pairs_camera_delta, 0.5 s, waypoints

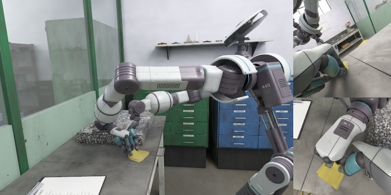R -71 303 1236, 41 86 -31, -78 51 36, 0, tips 22 46 153, 26 66 156, 9 56 78. L -97 315 1182, 40 91 -8, -78 38 49, 0, tips 21 -46 154, 25 -66 156, 9 -56 78. Camera 1401, -4 -98 -19

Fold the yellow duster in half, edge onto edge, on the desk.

R: position x=+6 y=-16 z=-5 rotation rx=+1.8 ry=-2.1 rz=+1.8 thumb thumb_x=+1 thumb_y=+15 thumb_z=-5 index index_x=+2 index_y=-15 index_z=-6 middle middle_x=+0 middle_y=+0 middle_z=+0 | L: position x=+9 y=-16 z=-6 rotation rx=-1.0 ry=-2.2 rz=-2.0 grip=+1 thumb thumb_x=+2 thumb_y=-17 thumb_z=-5 index index_x=+3 index_y=+14 index_z=-5 middle middle_x=+0 middle_y=+0 middle_z=+0
